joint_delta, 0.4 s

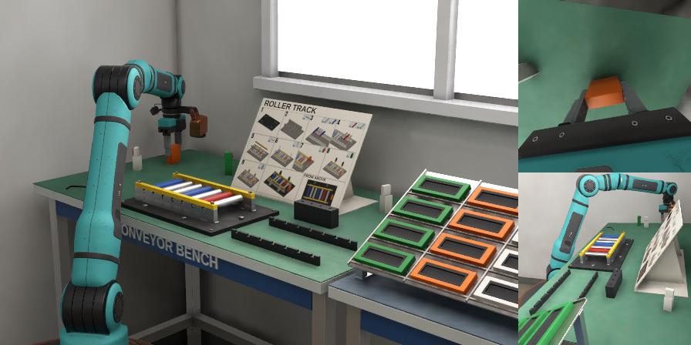R joints -52 23 80 0 77 106, 567 645 863, 0 0 -100, 81 59 0, 55. Base. Camera -496 -1936 1508, 46 85 -25, 88 -48 -1

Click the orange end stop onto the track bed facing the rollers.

R503490498500512492490 B500500500
